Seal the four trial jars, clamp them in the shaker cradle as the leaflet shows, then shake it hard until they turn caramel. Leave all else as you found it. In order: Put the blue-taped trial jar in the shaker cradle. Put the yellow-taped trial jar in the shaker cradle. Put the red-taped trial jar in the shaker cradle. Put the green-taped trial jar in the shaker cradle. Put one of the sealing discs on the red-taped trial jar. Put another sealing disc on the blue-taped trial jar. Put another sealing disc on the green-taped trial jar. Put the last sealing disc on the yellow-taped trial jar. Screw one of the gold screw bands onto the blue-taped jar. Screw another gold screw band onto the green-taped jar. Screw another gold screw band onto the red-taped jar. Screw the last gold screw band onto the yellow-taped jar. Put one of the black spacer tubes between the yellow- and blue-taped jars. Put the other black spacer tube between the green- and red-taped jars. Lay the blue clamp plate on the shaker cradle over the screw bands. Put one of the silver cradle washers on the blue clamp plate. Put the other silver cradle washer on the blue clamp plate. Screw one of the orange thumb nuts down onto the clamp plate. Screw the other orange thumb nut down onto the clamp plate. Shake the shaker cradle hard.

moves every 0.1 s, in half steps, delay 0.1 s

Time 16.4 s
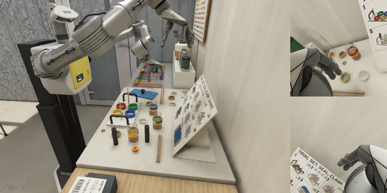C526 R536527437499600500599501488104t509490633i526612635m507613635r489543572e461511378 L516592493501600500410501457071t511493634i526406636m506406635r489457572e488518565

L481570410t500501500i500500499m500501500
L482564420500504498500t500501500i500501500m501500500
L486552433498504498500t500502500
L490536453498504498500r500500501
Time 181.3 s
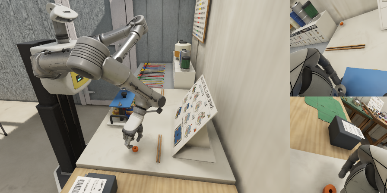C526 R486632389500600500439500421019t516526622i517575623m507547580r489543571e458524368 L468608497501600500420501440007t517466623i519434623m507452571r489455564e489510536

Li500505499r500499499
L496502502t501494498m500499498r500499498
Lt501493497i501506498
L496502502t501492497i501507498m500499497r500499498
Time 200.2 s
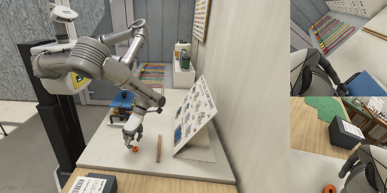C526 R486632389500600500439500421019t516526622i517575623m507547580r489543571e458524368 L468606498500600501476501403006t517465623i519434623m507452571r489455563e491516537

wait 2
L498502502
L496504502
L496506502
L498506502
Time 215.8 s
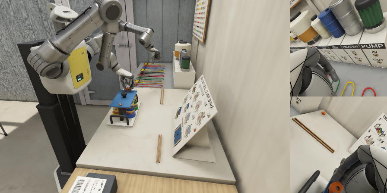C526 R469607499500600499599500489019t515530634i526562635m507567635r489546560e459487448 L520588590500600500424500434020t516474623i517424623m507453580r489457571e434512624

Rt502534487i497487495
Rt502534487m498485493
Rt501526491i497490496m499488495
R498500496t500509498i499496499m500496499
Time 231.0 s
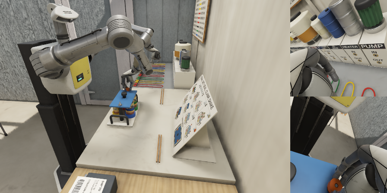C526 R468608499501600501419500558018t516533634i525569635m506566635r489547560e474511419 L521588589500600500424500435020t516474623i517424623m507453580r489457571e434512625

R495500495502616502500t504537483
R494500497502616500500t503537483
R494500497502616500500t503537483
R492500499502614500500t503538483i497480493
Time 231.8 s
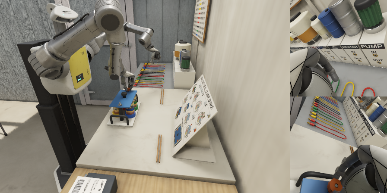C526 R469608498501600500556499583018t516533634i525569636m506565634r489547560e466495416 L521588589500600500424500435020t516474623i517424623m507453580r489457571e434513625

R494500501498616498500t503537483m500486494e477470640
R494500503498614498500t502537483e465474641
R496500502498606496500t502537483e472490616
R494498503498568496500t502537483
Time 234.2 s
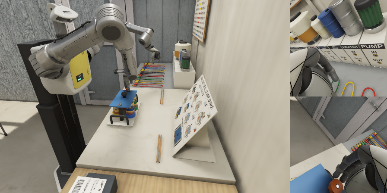C526 R468608498503600501467500594034t514526634i525576636m507576635r489543571e469502407 L521588589500600500424500435020t516474623i517424623m507453580r489457571e434512625

R500498500500386504500
R500496500498386502500
R498498500498386500500
R498498500498386500500
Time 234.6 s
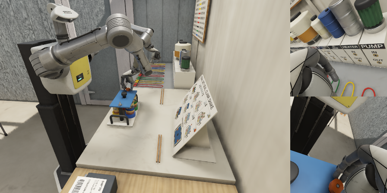C526 R468608498501600503408500540034t514526634i525576636m507576635r489543571e474510418 L521588589500600500424500435020t516474623i517424623m507453580r489457571e434512625

R496498502498386500500
R496496502498386500500
R496496502498384498500
R496496500498384498500e478490598
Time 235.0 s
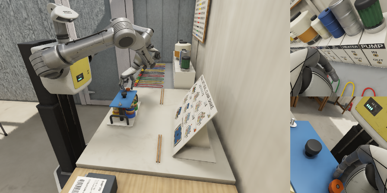C526 R468608498499600503405500470034t514526634i525576636m507576635r489543571e475514438 L521588589500600500424500434020t516474623i517424623m507453580r489457571e434512624

R496498500498384498500
R494498501498386498500
R494498501498386498500e469470560
R496498500498386498500
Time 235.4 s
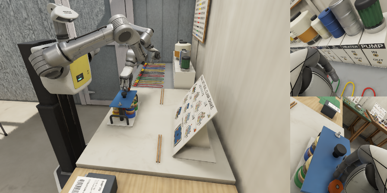C526 R468608498497600501467500406034t514526634i525576636m507576635r489543571e470510453 L520588589500600500424500435020t516474623i517424623m507453580r489457571e434512624

R496498500498384498500
R494496501500384498500
R494496499500386498500e474454505
R496496499500384498500
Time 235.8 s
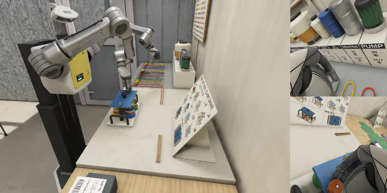C526 R468608498498600499547500412034t514526634i525576636m507576635r489543571e465502459 L520588589500600500424500435020t516474623i517424623m507453580r489457571e434512624

R496496499500384500500
R496498499500386500500e489460463
R496498499500386498500
R496496499502386498500
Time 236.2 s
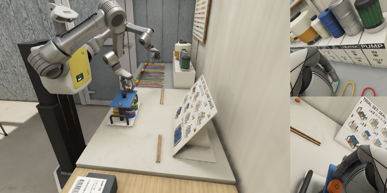C526 R469608498500600497597500475034t514526634i525576636m507576635r489543571e461493454 L521588589500600500424500435020t516474623i517424623m507453580r489457571e435512624

R494496497502384500500
R493498495500392500500e505482415
R495498495500432500500
R496496497502472500500
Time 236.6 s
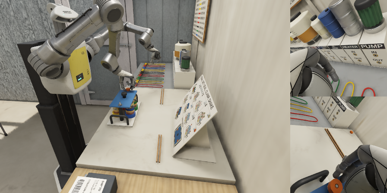C526 R468608498502600498590500544034t514526634i525576636m507576635r489543571e462488439 L521588589500600500424500435020t516474623i517424623m507453580r489457571e434512624

hold
hold
R498500498t500502500i500497500m500499500
R498502498t501506500i500494500m500495500
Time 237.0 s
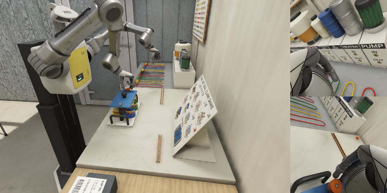C526 R468608498502600499584499554034t514526634i525576636m507576635r489543571e462487436 L520588590500600500424500434020t516474623i517424623m507453580r489457571e434512624

Rt501509500i500491500m500492500
R498500500500508500500t502510500m500490500
R498500500500546500500t500501499i500498499m500501500e501506538
R498500500500586500500t501516494i499491496m500496497r500500498
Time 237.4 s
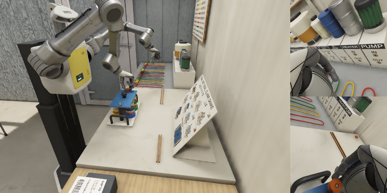C526 R468608498502600499585499553023t515531635i526570636m507569635r489543571e462488436 L521588589500600500424500435020t516474623i517424623m507453580r489457571e434512624

R496500500500606500500t504532487i497484494m500489494r500500497e497524585
R498500500500610500500t505542480i497479492m499482491r500500497
R498498502498612500500t505540481m499484493r500500497
R498498502498612500500t505541481i496478492r500500497
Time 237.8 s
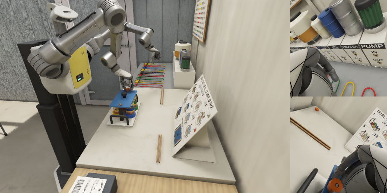C526 R468608497500600499597500478019t516533634i526569635m506567634r489543568e462492451 L520588589500600500424500434020t516474623i517424623m507453580r489457571e434512624

R500498502500612500500t505540481r500500497e507540543
R500498500500612500500t505540481r500500497
R500498500500612500500t505540481r500501497
R500498498500612500500t505540481i498477491r500501497
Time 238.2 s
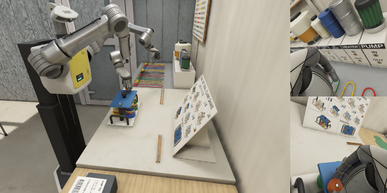C526 R468608498499600499551500414019t516533634i524570635m506567634r489544565e463499459 L520588589500600500424500435020t516474623i517424623m507453580r489457571e435512624

R500498498500610500500t504540481m500485493r500501497
R500498498500610500500t504540481r500501498e526542481
R500498498500610500500t504540481
R501498496500612502500t504539481r500502499
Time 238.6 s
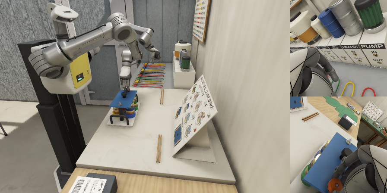C526 R468608498498600500485499401019t516533634i526569635m506567634r489545561e468508458 L521588589500600500424500435020t516474623i517424623m507453580r489457571e435512624

R501498496502612502500t504539481e529532440
R499498494502612500500t504540481
R499498494500612500500t504539481
R499498494500612500500t504540481
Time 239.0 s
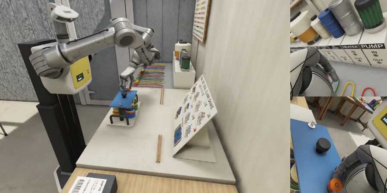C526 R468608498499600501413500451019t516533634i526569635m506567634r489547560e474514446 L521588589500600500424500435020t516474623i517424623m507453580r489457571e434512624

R499498494502612500500t504540481e508498404
R497498494502612500500t504540481
R497498494502612502500t504540481
R495498495502614502500t504540481
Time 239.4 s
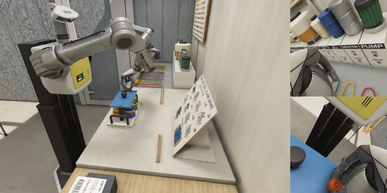C526 R468608499501600501404500527019t516533634i527569635m506567634r489547560e475513427 L521588589500600500424500435020t516474623i517424623m507453580r489457571e434512624

R495498495502612500500t504540481
R493498495502612500500t504540481
R493498495502612500500t504540481
R493498495502604500500t504540481m500486494
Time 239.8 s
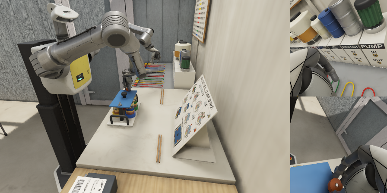C526 R469608498501600501453500588019t516533634i527569635m506567634r489547560e472508410 L521588589500600500424500435020t516474623i517424623m507453580r489457571e434512625

R494498497502568500500t504540481i496477491
R494498497t504540481
Rt504540481
Rt504539481
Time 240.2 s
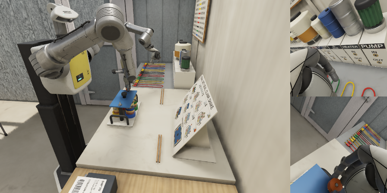C526 R469608498502600501491499600018t516533634i528569635m507567634r489547560e469502406 L521588589500600500424500435020t516474623i517424623m507453580r489457571e434512625

R492498499500506500500t504539481
R492500499500534500500t504539481
R492500499500564500500t504540481
R492498499500580500500t504540481
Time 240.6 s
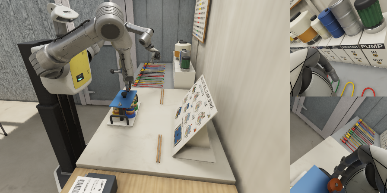C526 R469608498502600501507499600018t516533634i528569635m507567634r489547560e468501407 L521588589500600500424500435020t516474623i517424623m507453580r489457571e434512625

R492498499500580498500t504540481
R492498499500552498500t504540481
Rt504540481
Rt504540481i494477491
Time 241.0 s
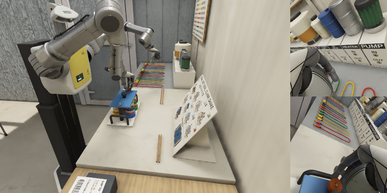C526 R469608498502600500550499587018t516533634i528568635m507567634r489547560e467496413 L521588589500600500424500435020t516474623i517424623m507453580r489457571e434512625

Rt504540481
R494498501500506500500t504540481
R494498501500534500500t504539481
R496500500500566500500t504540481e497480569
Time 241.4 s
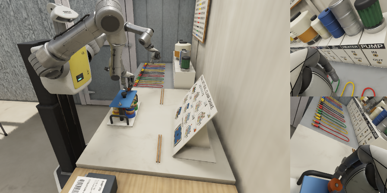C526 R469608498502600500553499585019t516533634i525569635m507567634r489547560e467496414 L521588589500600500424500435020t516474623i517424623m507453580r489457571e434512625

R494500501498582500500t504540481
R494498501498580498500t504540481
R496500500498552498500t504540481
Rt504540481
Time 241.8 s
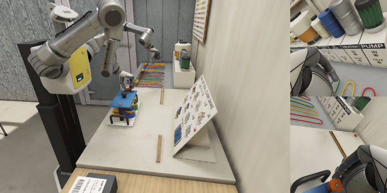C526 R468608498501600499589500546019t516533634i525569635m507567634r489547560e465492429 L520588589500600500424500435020t516474623i517424623m507453580r489457571e434512625

Rt504540481
Rt504540481
R496500500500508500500t504540481
R496498500500536500500t504540481e488488548
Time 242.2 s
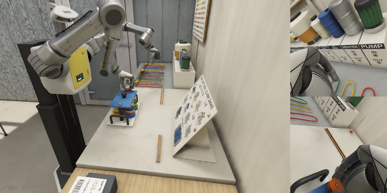C526 R468608498501600498590500543019t516533634i525569635m507567634r489547560e465491432 L521588589500600500424500435020t516474623i517424623m507453580r489457571e434512624

R496498502500566500500t503540481
R496498502500582498500t503540481
R496498502500582498500t503540481e489506570
R496498502498554498500t503540481
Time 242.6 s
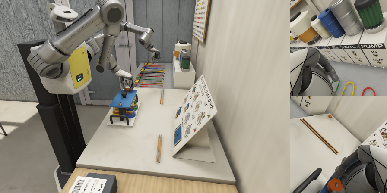C526 R468608497500600499600500507019t516533634i525569635m507568634r489547560e462489444 L520588589500600500424500434020t516474623i517424623m507453580r489457571e434512624

R498498500498524500500t503540481e502510516
Rt503540481
Rt503540481
Rt502531488i497482494m499488495
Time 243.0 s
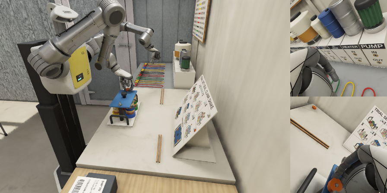C526 R468608497500600498599500484020t516533634i526569636m507568634r489547560e462491449 L521588589500600500424500435020t516474623i517424623m507453580r489457571e435512624

R500498500t500511497i499494498m500496498
R500496500t500499500i499500500m500501500
R500496500i499501500
R500496500500496500500i499501500
R498498498500460500500t500501500i500501500m500501500
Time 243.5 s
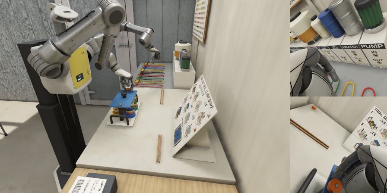C526 R468608498500600498599500483024t515530634i526570636m507570635r489547560e462491449 L521588589500600500424500435020t516474623i517424623m507453580r489457571e434512624

R498498498502422500500t500499499i500503500m500503500e524512418
R499498494502400500500t499495499i500506500m500507500r500499503
R499498494502396500500t499495499i500504499m500507500r500499506e525526376
R497500494502394500500t499497500m500504500r500499506
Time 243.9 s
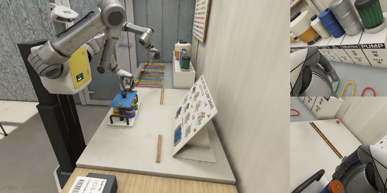C526 R468608498501600498598500520027t515529634i525572636m507572635r489547560e465492435 L520588590500600500424500435020t516474623i517424623m507453580r489457571e435512624

R496500497502394502500m500500501r500499506e508526386
R498498496502394502500t500501501i500500501r500498505
R498498496502396502500r500498504
R499500494502396502500m500499500
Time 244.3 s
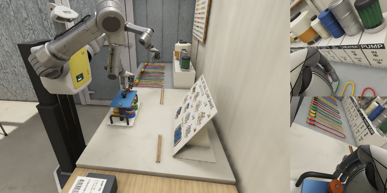C526 R468608498502600499550500587035t514525634i525576635m507577636r489545569e467497414 L521588589500600500424500435020t516474623i517424623m507453580r489457571e434512625

R501500496500394502500
R501498496500394502500
R498498498500396502500
R498498498500396502500e527542537
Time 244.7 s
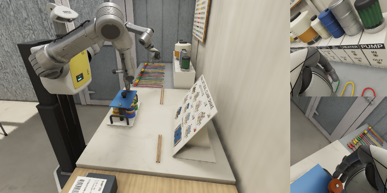C526 R468608498503600500486500599034t514526634i525575636m507576636r489543571e469502408 L521588589500600500424500435020t516474623i517424623m507453580r489457571e434512624

R498498498500402502500
R500498498500438502500
R500500498498476502500
hold
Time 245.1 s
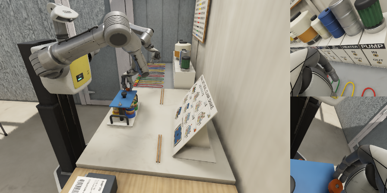C526 R468608498501600503424499565034t514526634i525575636m507576636r489543571e473508414 L521588589500600500424500435020t516474623i517424623m507453580r489457571e434512624

hold
Rt500502500i500497500m500498500
R498500500t501506500i500493500m500494500
Rt501509500i500493500m500491500
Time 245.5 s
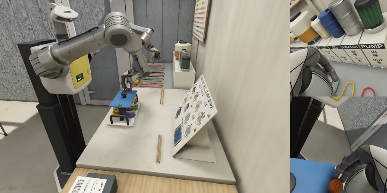C526 R468608498500600502423499564033t514526634i525575636m507576636r489543571e473509416 L520588589500600500424500435020t516474623i517424623m507453580r489457571e434512624

R496500499502504500500t502510500i500493500
R496500497502532498500t500499500i500498500m500494500
R496500497500564500500t501515495i499490497m500493497r500500499
R496500497500582500500t504531487i497483494m499486493r500500497
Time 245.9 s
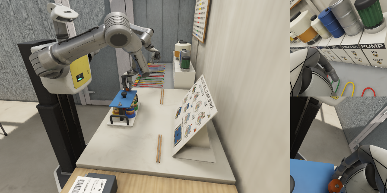C526 R468608498501600502429499570023t515530635i526569637m507569636r489543571e473508414 L521588589500600500424500435020t516474623i517424623m507453580r489457571e434512624

R498498496500580500500t506544479i496479491m499480489
R500498498502552498500t505542480r500500497
R502498500502522498500t505541480i497480492m498476488r500500497
Rt505541480r500500497
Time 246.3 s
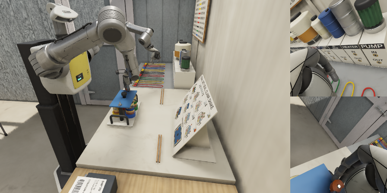C526 R467609498501600501470500596019t516533634i525566635m508571636r489543568e470504407 L520588589500600500424500435020t516474623i517424623m507453580r489457571e434512624

R504498500500502500500t505541480r500500497
Rt505540480m503481490r500501497
Rt505540481r500501497
R500496500500506498500t504539482r500501497
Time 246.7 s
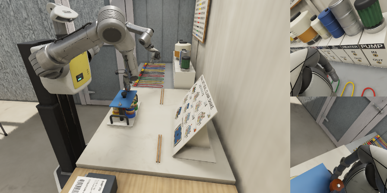C526 R468609498501600501473499596016t516534633i528566635m501566634r490543565e470504407 L521588589500600500424500435020t516474623i517424623m507453580r489457571e434512624

R498496500500534500500t504538482m503481491r500501498
R498498500500566500500t504537483m502481491
R498498500502582498500t504537483i494482492m501482491r499502499
R498498500500580498500t503536484i493482493m499481491
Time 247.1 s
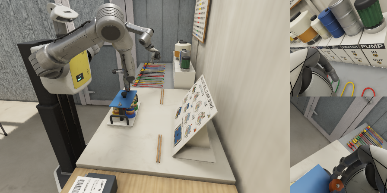C526 R468609498501600500495500600017t516533634i529565635m507568635r489545561e468501407 L521588589500600500424500435020t516474623i517424623m507453580r489457571e434512624

R500498498500554498500t503535485i493483493
Rt503534485m500481491
Rt503533485m499478490
R501498496500502500500t503535485
